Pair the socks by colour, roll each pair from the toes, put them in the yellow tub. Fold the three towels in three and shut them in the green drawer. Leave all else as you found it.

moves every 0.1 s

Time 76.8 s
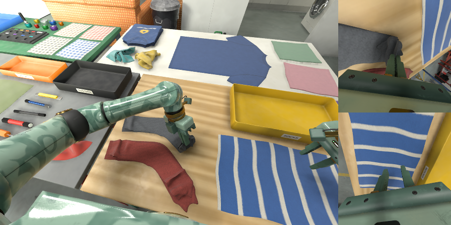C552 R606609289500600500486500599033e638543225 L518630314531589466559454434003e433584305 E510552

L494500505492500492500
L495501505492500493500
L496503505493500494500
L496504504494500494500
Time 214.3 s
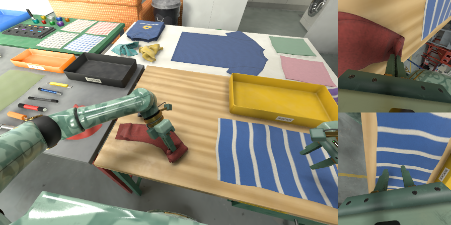C552 R606609289500600500486500599033e638543225 L505631307546575452552433447003e415584300 E510552

L496506503497500496500
L497504502497500497500
L498502501
L500501500
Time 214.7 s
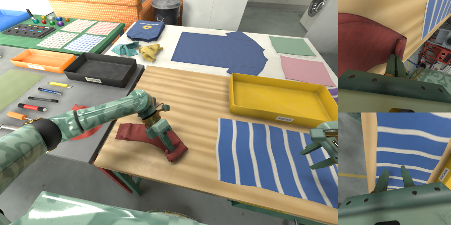C552 R606609289500600500486500599033e638543225 L504633309549570449549429449003e415586299 E510552

hold
hold
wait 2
L502497498500500500517
L503494496
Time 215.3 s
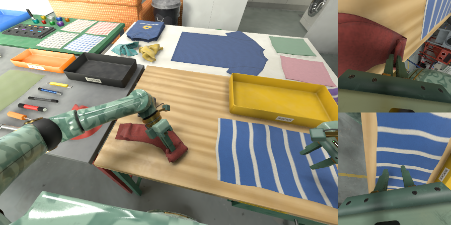C552 R606609289500600500486500599033e638543225 L504632308549570449549429449020e415586299 E510552

L502495497
L501498499
hold
hold
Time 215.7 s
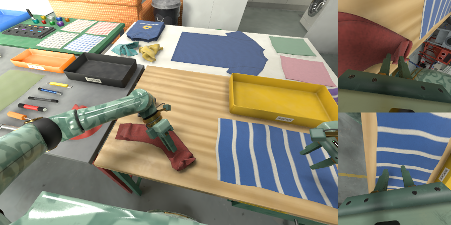C552 R606609289500600500486500599033e638543225 L505632308549570449549429449020e415585299 E510552

hold
hold
hold
hold
L495497504
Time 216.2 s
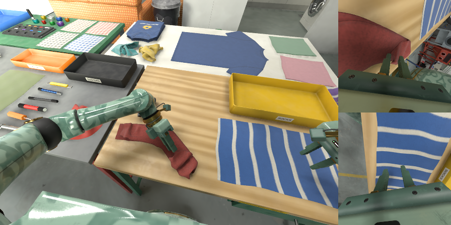C552 R606609289500600500486500599033e638543225 L505632308549570449549429449020e415585299 E510552

L490494509
L488492512
L489490511
L492488508501500501500
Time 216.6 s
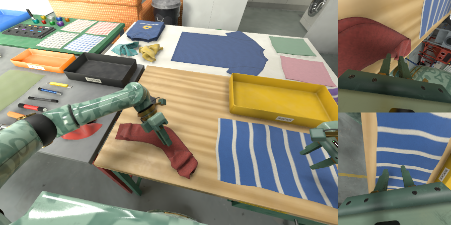C552 R606609289500600500486500599033e638543225 L500628312549570449549429449020e413582301 E510552

L496486503503500503500
L500484500507500506500
L501483499510500510500
L501486498512500512500
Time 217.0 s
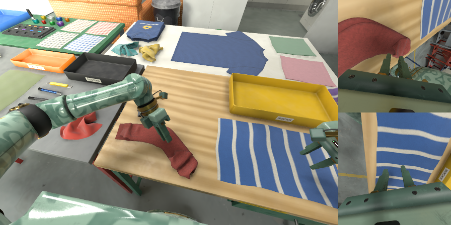C552 R606609289500600500486500599033e638543225 L500621313541581459557442442020e411577304 E510552

L502491498512500512500
L504496497512500512500
L505500495511500511500
L507502493511501511500
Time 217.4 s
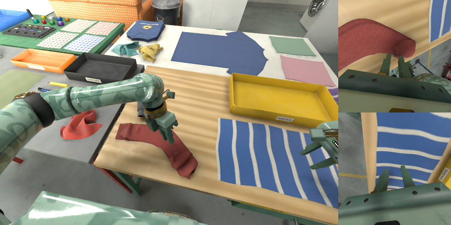C552 R606609289500600500486500599033e638543225 L501620312527592473564462434020e416571309 E510552

L508502492511500512500
L508502492511500512500
L509502491512500512500
L510502490512500511500
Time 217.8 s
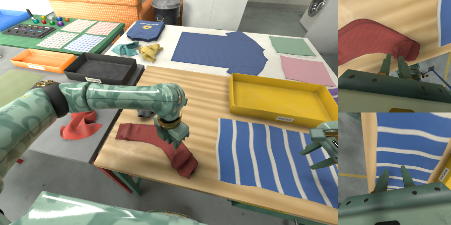C552 R606609289500600500486500599033e638543225 L505621308508599492569489429020e427567314 E510552

L510501490511500510500e533493508
L510501491510500510500
L510501492509500509500
L509501491508500508500
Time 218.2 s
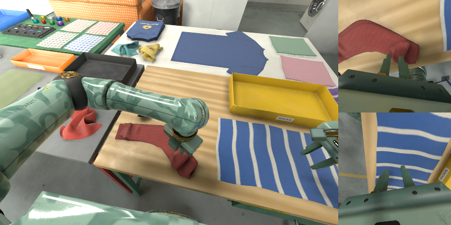C552 R606608289500600500486500599033e638543225 L510622304493599507569510429020e441563317 E510552

L508501492507500507500
L507501494505501505500
L505501495504501504500
L502500497502500502500
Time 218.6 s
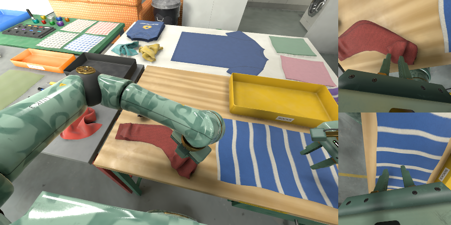C552 R606609289500600500486500599033e638543225 L512622301486598515568521429020e452559317 E510552

hold
hold
L504502495499500499507
L508506489498500498500
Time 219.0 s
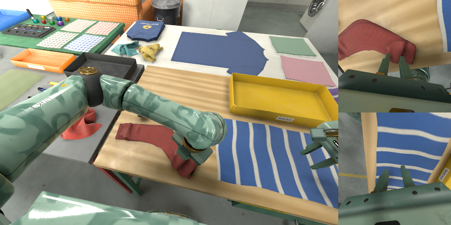C552 R606608289500600500486500599033e638543225 L514623300487598514568519429027e453560317 E510552

L510508485497500498500
L511508484497500497500
L511509484498500497500
L511510484497500497500
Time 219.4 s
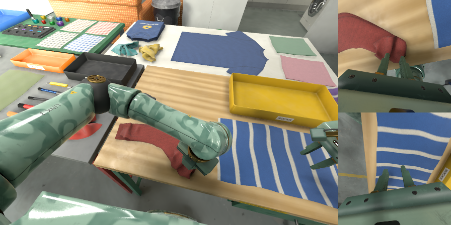C552 R606608289500600500486500599033e638543225 L518627293490599510569514429027e456564315 E510552

L510511486
L507510490498500498500e503514493
L504509493
L501508497
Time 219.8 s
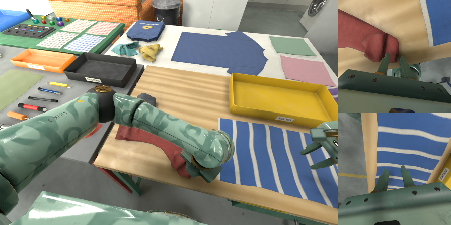C552 R606609289500600500486500599033e638543225 L521632289492599507569510428027e458569312 E510552

L500508499
L500508500
L499509500
L499509500
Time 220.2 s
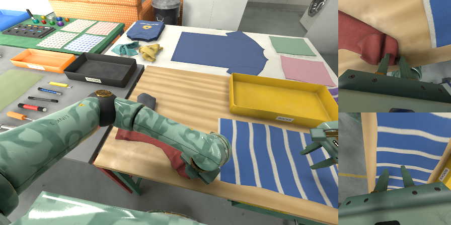C552 R606609289500600500486500599033e638543225 L521636289493599507569510428027e458572311 E510552

L499507500
L500506500
L500505500
L500503499
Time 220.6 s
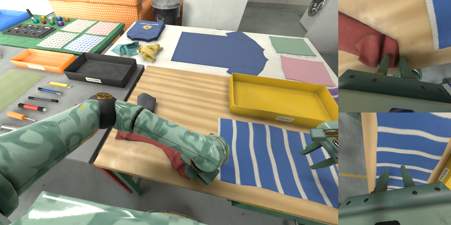C552 R606609289500600500486500599033e638543225 L521638289493599507569510428027e458574310 E510552

hold
L499503500
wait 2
L498503501500500500490
L498503502500500500490
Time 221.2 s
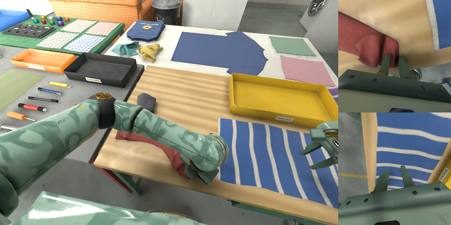C552 R606609289500600500486500599033e638543225 L521638289493600507569510428017e457574310 E510552

L498503501501500500490
L498503501
L498503501500500501500
hold
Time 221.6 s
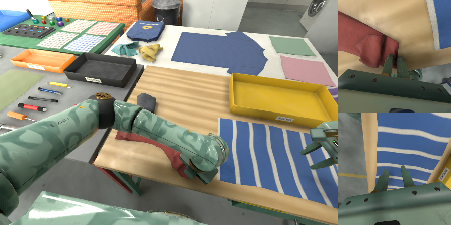C552 R606609289500600500486500599033e638543225 L521638290493600507569510428013e457574310 E510552

hold
hold
L498503502500500500493
L497503502500500500493
L497503502501500500493
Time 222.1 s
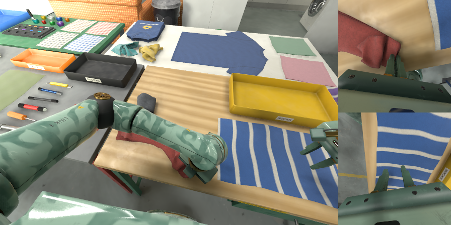C552 R606609289500600500486500599033e638543225 L520638290494600507569510428004e456574311 E510552

hold
L498503501500500501500
hold
hold
hold
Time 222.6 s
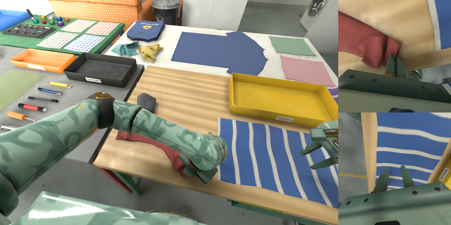C552 R606609289500600500486500599033e638543225 L520638290493599507569510428004e456574311 E510552

R497500502501503501495 L498499501499500499500
R494501504501506502500 L497495502498500498500
R491502505502508502500 L497492502496500497500
R489503505503509503500 L498489502495499495500
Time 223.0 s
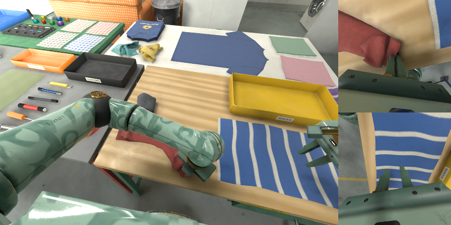C552 R604609290498600502494498600028e637543226 L519636291496600504569506428004e453573311 E510552

R487504505503510503500 L498489503495500495500
R485504505502511504500 L497489503494500494500
R483505505502512504500 L496490504493500493500
R481506505503512505500 L495491505493500493500
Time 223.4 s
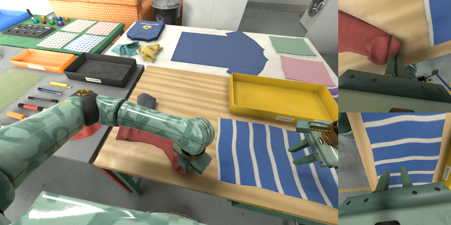C552 R597611293493600506511494599028e637545228 L518631292505600495569492428004e445573312 E510552

R477507505503512505500 L494491506492500492500
R474508505503512505500 L494491507491500491500e473508495
R473508506503511505500 L493494507491500491500
R473507506503511506500 L493496507491500491500
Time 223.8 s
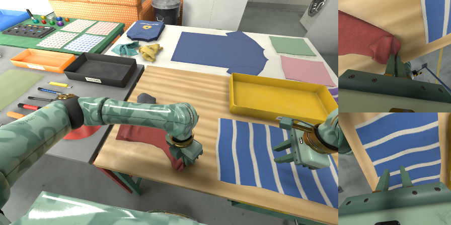C552 R586615295487598513530492595028e636548232 L516628295518597482567474430004e433576311 E510552

R473506505503511506500 L494498506492500492500
R473505504503510506500 L494500506492500492500
R472504502502509506500 L494501507492500492500
R472503501502509506500 L494501507492500492500
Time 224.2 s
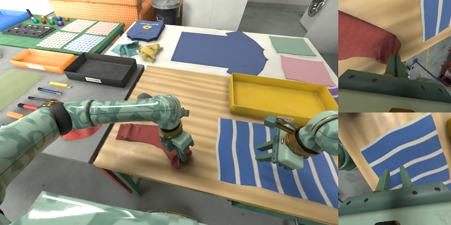C552 R574617297481596519545491589028e635552237 L513627298530590469563457435004e424579307 E510552

R473504500502508505500 L495501506493500493500
R473504499502508505500 L495502506493499494500
R474503499502507505500 L495503505494499494500
R474503499502506505500 L495503505494500494500
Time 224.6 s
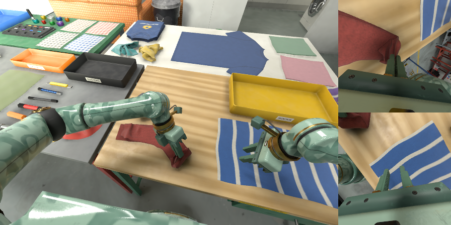C552 R562619297476594524556493582028e632557242 L511628301539583460558445440004e419581304 E510552

R474503499502506505500 L495503504495500495500
R474504498502506506500e493510510 L495504504495500495500
R474504498502506506500 L496505505495500495500
R475503498502505505500 L496505505496500495500
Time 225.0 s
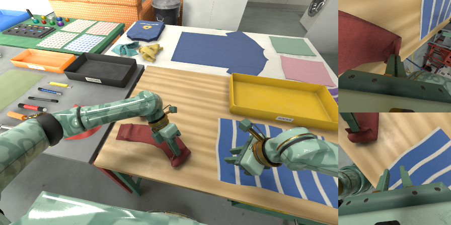C552 R550621297471591530565496576028e629563247 L509630303545576453553435445004e417584302 E510552

R478503498502504504500 L496505503496500496500
R480503498502504504500 L497504503497500497500
R484502497501503503500 L498503502498500498500
R490501498501502502500 L498502501498500498500
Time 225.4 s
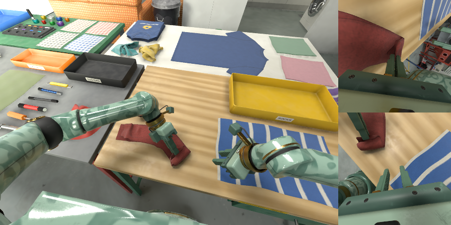C552 R542622296468589533569498572028e626569250 L508632305549571450550430449004e416585300 E510552

R494501499
L500500500
hold
hold
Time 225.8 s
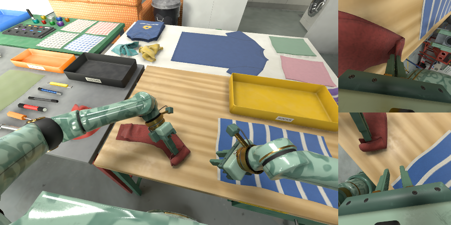C552 R540623296467588534570498572028e625570250 L507633305549570449549429449004e416585300 E510552

R489500502501500501512
R477501504501501503500
R469502506502501503500
R465502506503501503500
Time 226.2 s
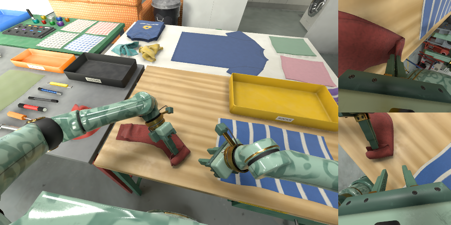C552 R530624298465586537570499571040e619575255 L507633305549570449549429449004e416585300 E510552

R464503506503501504500
R465503506503501504500
R470503505503501503500
R476503504502501503500
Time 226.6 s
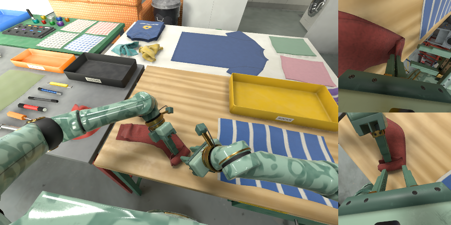C552 R517625301461583540572499570040e608584262 L507633305549570449549429449004e416585300 E510552

R484504503
R492505502501500501500
R496506501
R498507500
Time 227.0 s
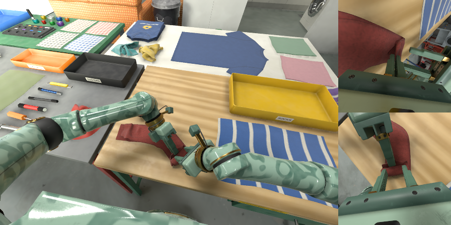C552 R512627302460582541572500569040e604587263 L507633305549570449549429449004e416585300 E510552

R499508500
R499508500
R499508500
R499508501
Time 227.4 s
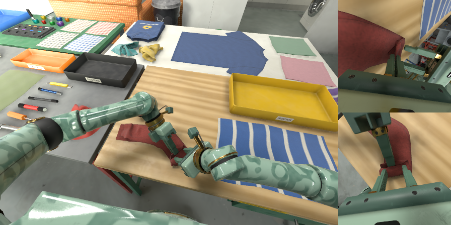C552 R511632303460582541572500569040e603588262 L507633305549570449549429449004e416585300 E510552

R499508501e499500501
R500507501
R500505501
R500504500
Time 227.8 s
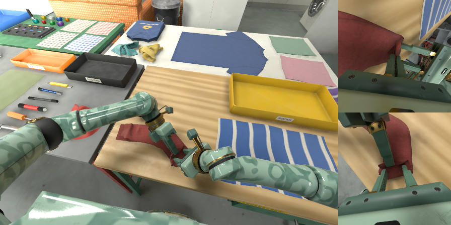C552 R511635303460582541572500570040e603589262 L507633305549570449549429449004e416585300 E510552

hold
hold
hold
L499497495500500500516
L499495491
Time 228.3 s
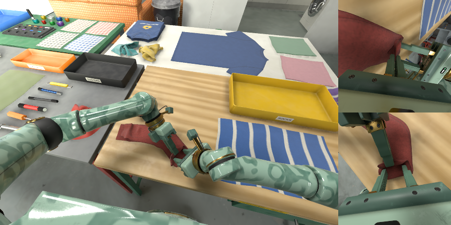C552 R511635303460582541572500570040e603589261 L507632304549570449549429449012e416585299 E510552

L499496493
hold
hold
hold
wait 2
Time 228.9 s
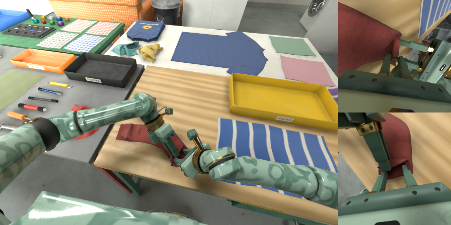C552 R511635303460582541572500570040e603589262 L507631303549570449549429449020e415585299 E510552

L497498505
L494497510
L492496513
L492495513
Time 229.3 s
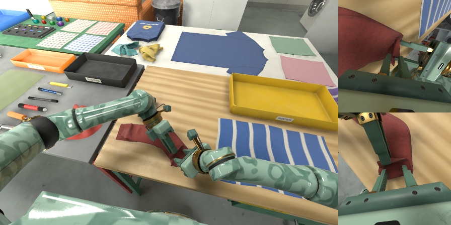C552 R511635303460582541572500570040e603589261 L505630306549570449549429449020e414584300 E510552

L492494512
L494493509500500501500
L495491507502500502500
L495488505504500504500
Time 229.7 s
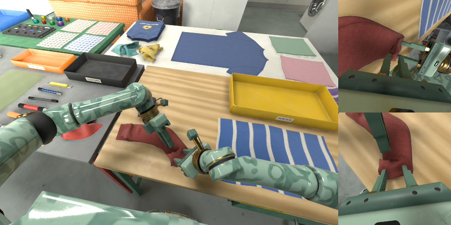C552 R511635303460582541572500570040e603589261 L502627311548572450550430448020e413581302 E510552

L495486504506500506500
L496486504506500506500
L497488503505500505500
L497490502505500505500
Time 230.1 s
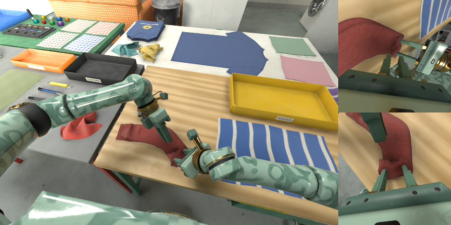C552 R511635303460582541572500570040e603589261 L500621313542580457555439443020e411576305 E510552

L498494501
hold
hold
R500502500
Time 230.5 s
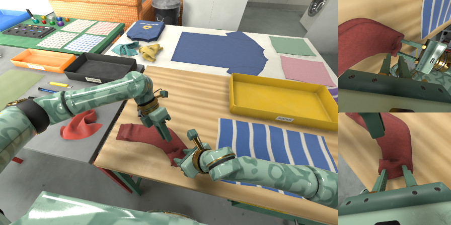C552 R511635303460582541572500570040e603589261 L499620313540582459557442441020e411574306 E510552

R500503500
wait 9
R500501500
R500499500
R500497500
